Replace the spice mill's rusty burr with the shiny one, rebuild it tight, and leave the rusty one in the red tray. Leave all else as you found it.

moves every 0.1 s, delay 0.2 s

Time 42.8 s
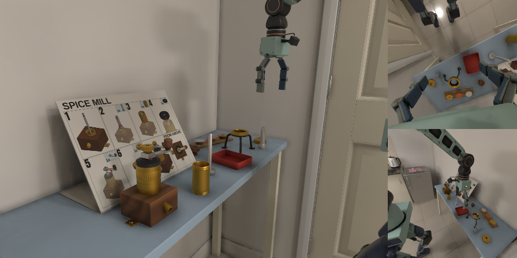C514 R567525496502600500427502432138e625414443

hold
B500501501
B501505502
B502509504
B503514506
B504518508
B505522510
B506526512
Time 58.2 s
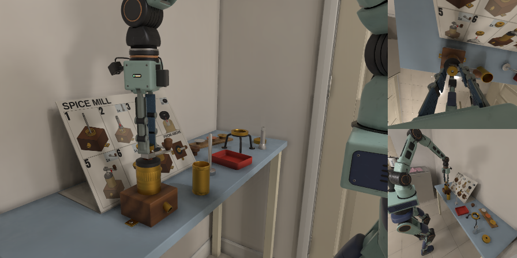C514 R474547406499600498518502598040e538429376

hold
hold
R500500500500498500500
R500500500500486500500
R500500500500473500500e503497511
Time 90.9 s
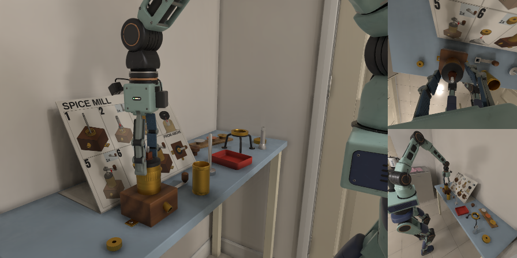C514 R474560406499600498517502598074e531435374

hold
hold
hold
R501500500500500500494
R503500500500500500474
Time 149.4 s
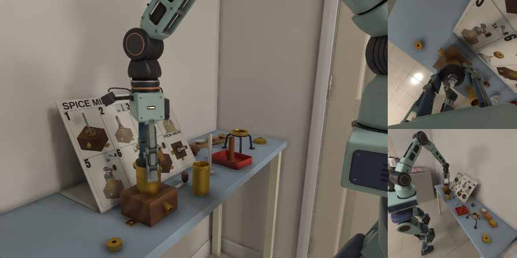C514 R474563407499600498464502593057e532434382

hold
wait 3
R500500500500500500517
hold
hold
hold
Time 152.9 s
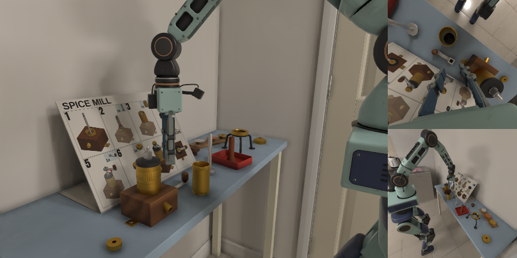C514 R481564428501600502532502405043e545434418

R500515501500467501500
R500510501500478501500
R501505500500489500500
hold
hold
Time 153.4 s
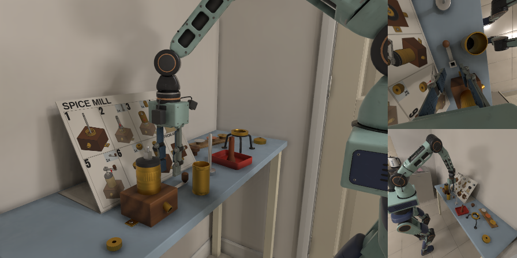C514 R482572429499600502583502444040e544441427

hold
hold
R500511499
R501521499
R501527500
R501526501
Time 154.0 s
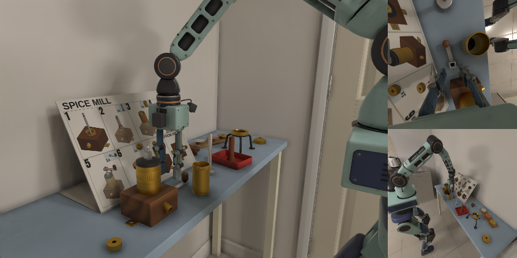C514 R483575428499600502583501444040e543442427

R500521500
R500513499
R500506500
hold
hold
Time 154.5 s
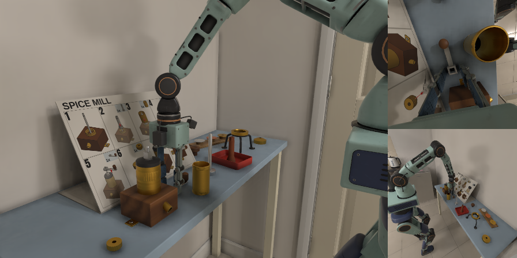C514 R483586428499600502583501444040e538449429

R500500500500499500474
hold
hold
hold
hold
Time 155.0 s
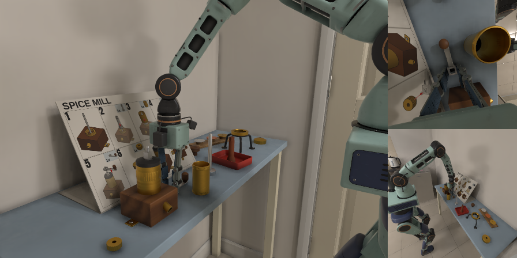C514 R483587428499600502583502445024e537450429

hold
hold
hold
R499492500
R499482500
R500472499
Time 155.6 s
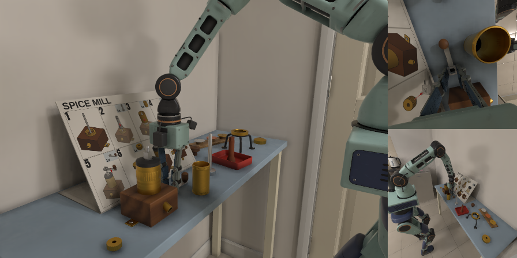C514 R483587428499600502583502445023e537450429

R499466498
R499460495
R498456493
R497455490
R495455487
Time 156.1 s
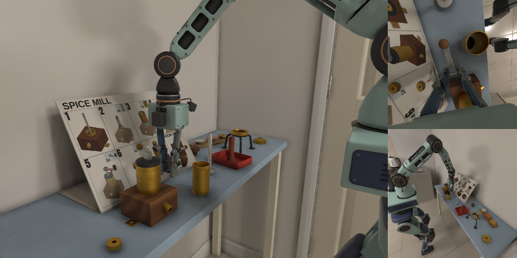C514 R482571427499600502583502445023e544440426

R492458481
R489463475
R486471469
R484478465
R485486467
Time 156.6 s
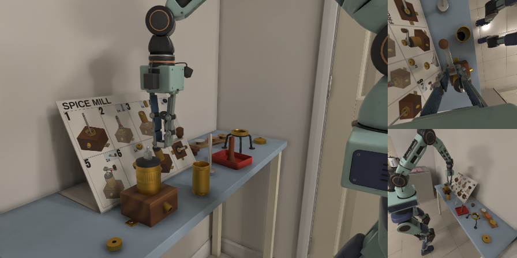C514 R479547418499600502583502445023e551429418

R489493473
R494501482
R497506491
R499505498
hold
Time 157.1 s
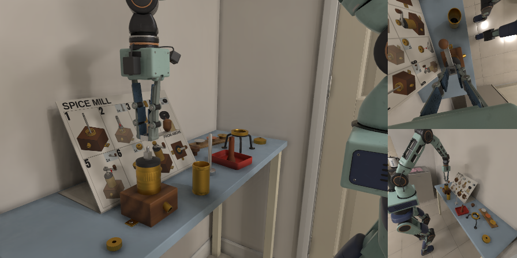C514 R472540403499600502583502445023e548428411

hold
hold
R500500500
R501501500501501500500
R502502501
R501503501
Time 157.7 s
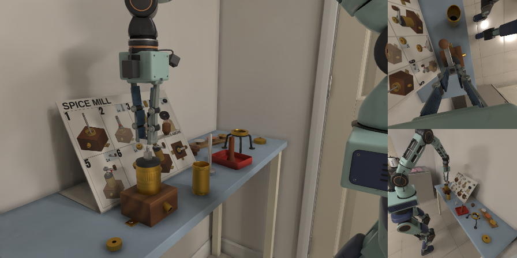C514 R472542402499600502583502445023e547428411

R500505501
R500506500
R501506500
R501505500
R501505500
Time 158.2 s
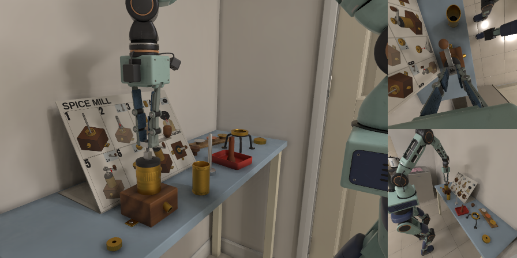C514 R472544402499600502583502444023e546429411

R501505500
R500505500
R500505500
R500506499
R501505500
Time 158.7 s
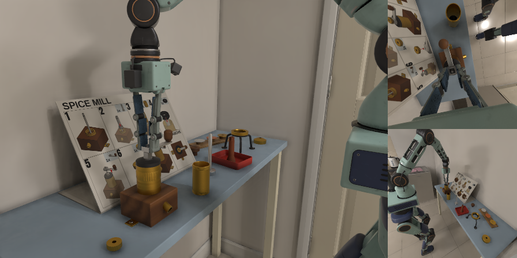C514 R473547403499600502583502444023e545430411

R501506500
R500505500
R500505500
hold
hold
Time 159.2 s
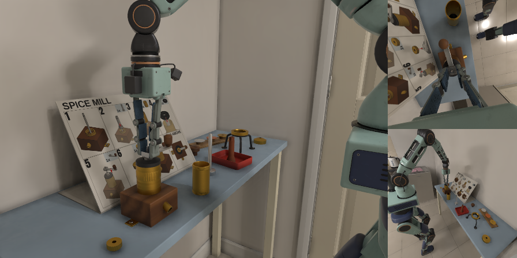C514 R473550402499600502583502444023e544431412

R501500501
hold
R501500500500500500517
hold
hold
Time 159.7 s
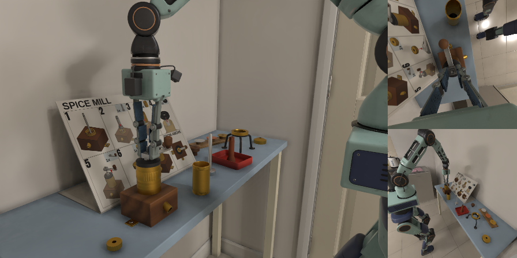C514 R473551402499600502583502444023e544431412

R499500500
hold
hold
hold
R500489500
R500478500e510493501
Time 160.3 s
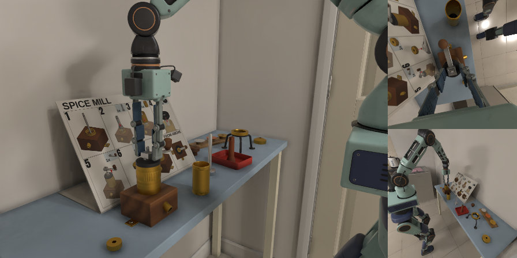C514 R473551402499600502583502444041e544431412

R500475498500497500500
R499480496500494500500
R495492489500489500500
R493505481500484499504
R490519475500477499500
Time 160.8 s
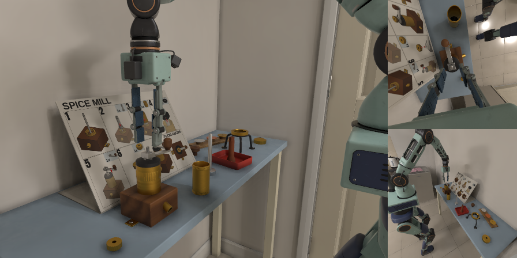C514 R473541402499600502585502448041e548428411

R487529470500471500500
R488535468500468500500
R489537467500467500500
R488538468500466501500
R488538469499467501500
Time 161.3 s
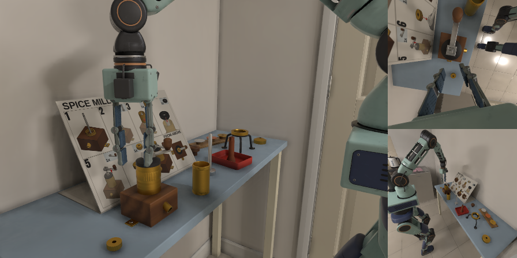C514 R468552388499600502600501492045e537437411

R489537472499469501500
R490534475500471501500
R493526483500478501500
R496517491500486501500
R499508497500494501500
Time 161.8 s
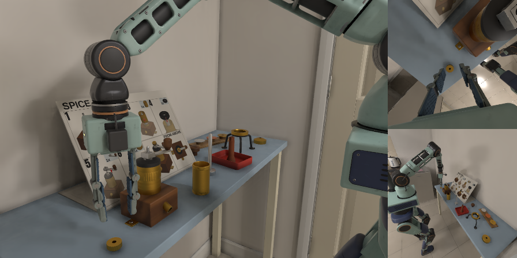C514 R463573373498600500586501551045e523453408

hold
hold
hold
R500506499
R501513498
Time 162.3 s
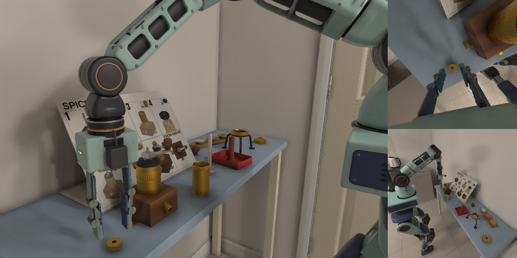C514 R462578371498600500579502562045e520457407

R501516498
R500515498
R500512499
R500508500
R500504500
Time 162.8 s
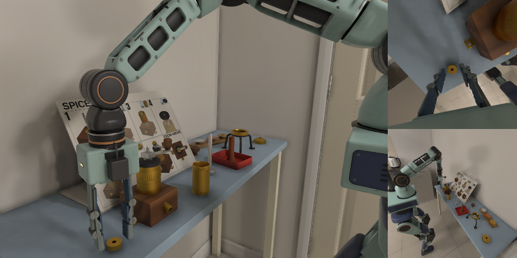C514 R463584370498600500579502561045e518460406

hold
hold
R500499500500500500476
hold
hold
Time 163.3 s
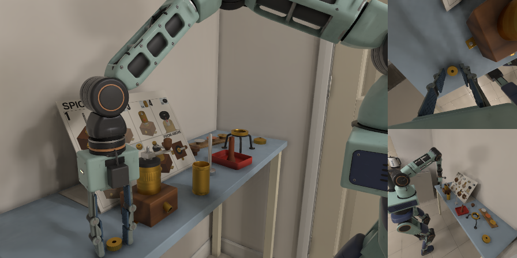C514 R462586370497600500579502561045e518462406

hold
hold
hold
hold
hold
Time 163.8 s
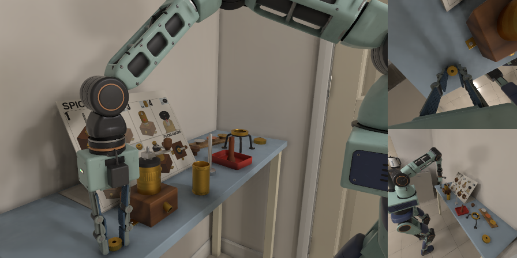C514 R462586370498600500579502561029e518462406

R500492500500499500500
R500482500500497500500
R501471502500491500500
R503464505500484500500
R505458511500480499500
R506456517500478499500
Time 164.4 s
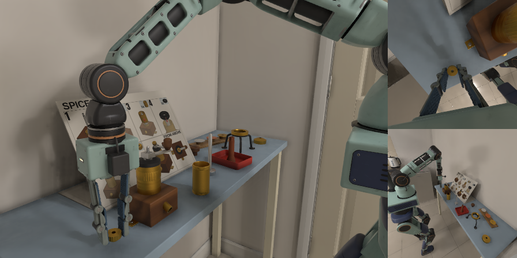C514 R463579370497600500575502567029e520457407

R507457523500477499500e523483524
R509459527500477499500
R511462532500477499500
R512465536500477499500
R513469538500477499500
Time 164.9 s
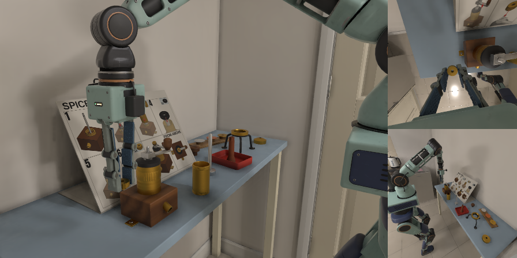C514 R466555381497600499541502591029e533446418

R514473537500478499500
R512482532500482500500
R508492525500487500500
R504502515500491499500
R501509507500494499500
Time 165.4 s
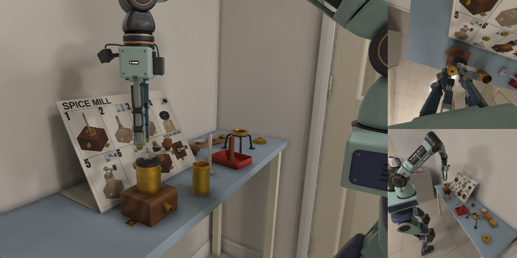C514 R473540402498600498501502600029e548439429

R500507502501497500500
R500502500
hold
hold
hold
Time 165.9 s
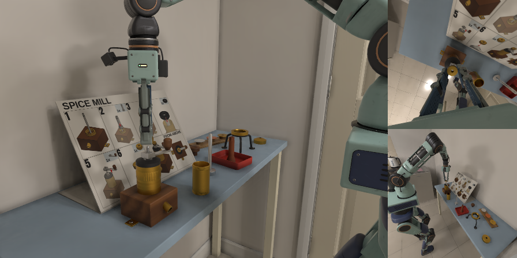C514 R474541406499600498491501600029e549441432

R500500500
R500501501
R500503501
R500504501
R500504500
R500504500
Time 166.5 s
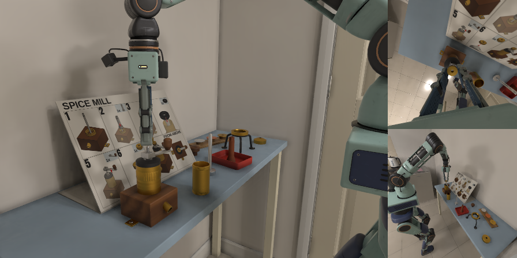C514 R474542406499600499491501600029e549441432

R500505500
R500505500
R500506500
R500504500
R499502500
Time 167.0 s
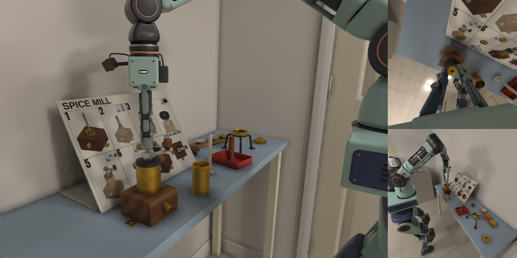C514 R474545406499600498491501600029e548442432

hold
hold
R499501500500513500500
R499501501500528500500
R500501501500541500500
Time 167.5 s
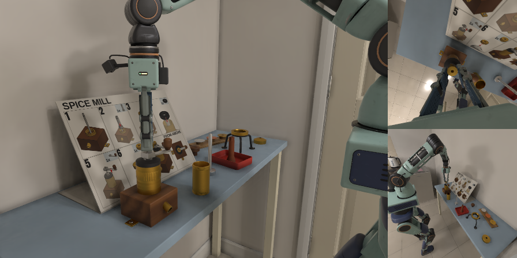C514 R474545406499600499494501600028e548442432

R499500501500550500500
R499500501500553500500e499489486
R499500500500552500500
R500500500500552500500
R500500500501553500500
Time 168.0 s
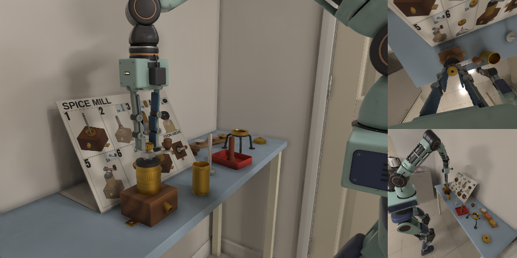C514 R475545404498600499571502570028e547437426

R500500500501554500500
R500500500500553500500
R499500500500553500500
R499500501501553500500
R499500501501553500500
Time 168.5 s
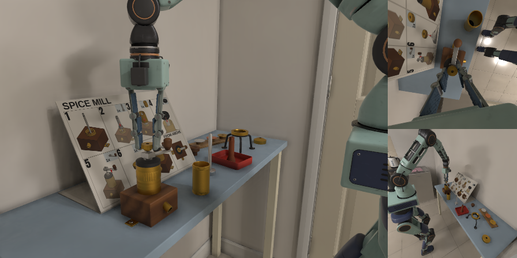C514 R473545403499600501597502476028e546431416

R499500501500553500500
R499500501500553500500
R499500501500553500500
R499500501500553500500e498498487
R499500501500553500500
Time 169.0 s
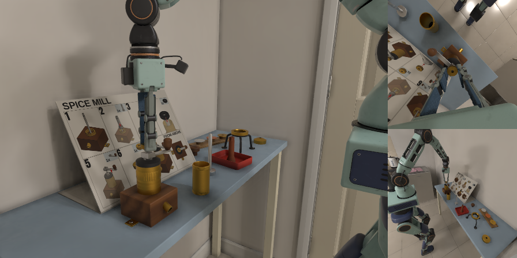C514 R471546403501600502531501405028e545428407

R499500501500553500500
R499500501500553500500
R499500501500553500500
R499500501501553500500
R499500501501553500500
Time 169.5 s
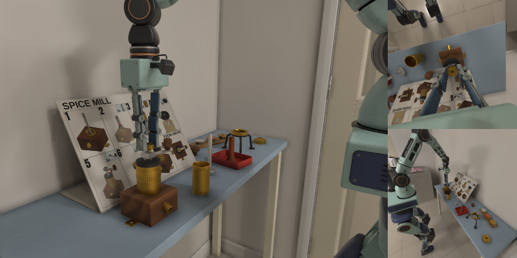C514 R470546405502600500436501423028e544427399

R499500501500553500500
R499500501500553500500
R499500501501553500500
R499500501501553500500
R499500501501553500500
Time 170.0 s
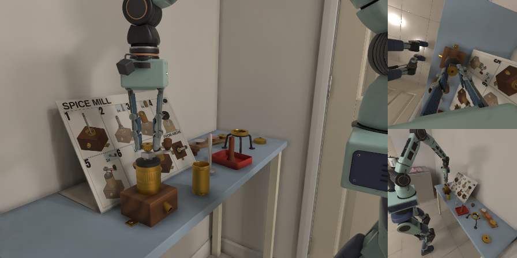C514 R471546407501600498401502515028e542426391

R499500501500553500500
R499501501500553500500e497501489
R499501501501552500500
R499501501500551500500
R499501501500542500500
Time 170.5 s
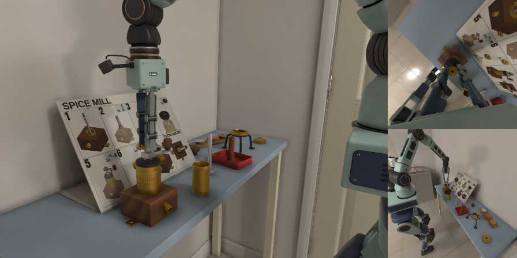C514 R473546407499600498460502592028e540427383

R499501501501530500500
R499501501500516500500
hold
hold
R500500500500500500500
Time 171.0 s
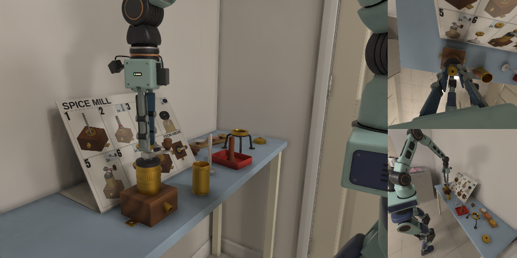C514 R474546406498600498517502598028e539427378

hold
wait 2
R500500500500500500514
R500500500500500500511
hold
hold
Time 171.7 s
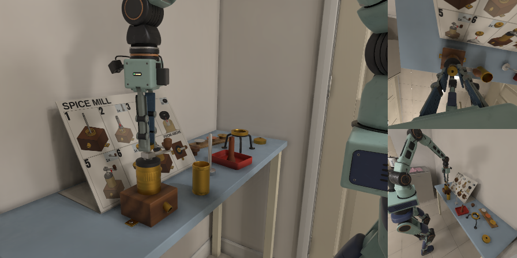C514 R474546406498600498518502598030e539427378

R500500500500499500500
R500500500500488500500
R499500501500475500500
R499500501500462500500
R500500501501452500500
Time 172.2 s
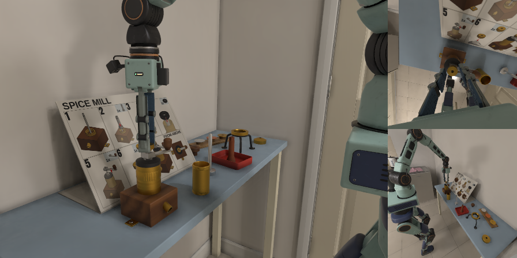C514 R474546406498600498505502600039e539427378

R501500500501448500500
R501501500500448500500
R500501500500447500500
R500500500500447499500
R500500500500447499500
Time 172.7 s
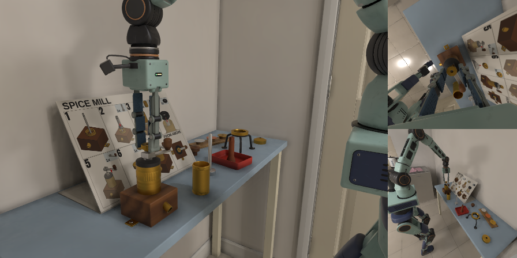C514 R472546408500600498423501564039e541426385

R500500500500447500500
R500500500499448500500
R500499500500448500500
R500500500500447500500
R500500499500446500500
